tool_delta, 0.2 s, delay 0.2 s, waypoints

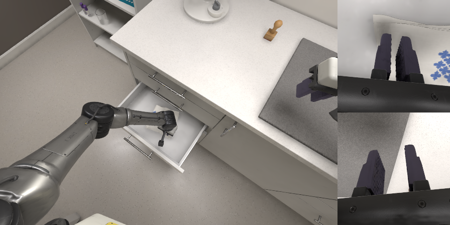R 373 377 206, -6 99 11, -96 -8 26, 30. L -9 902 234, -4 100 -6, -87 0 50, 11. Base. Camera 1426, 0 93 36, 100 0 0

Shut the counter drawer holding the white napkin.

R500500500498500500500 L507511458500491505489 B500500500
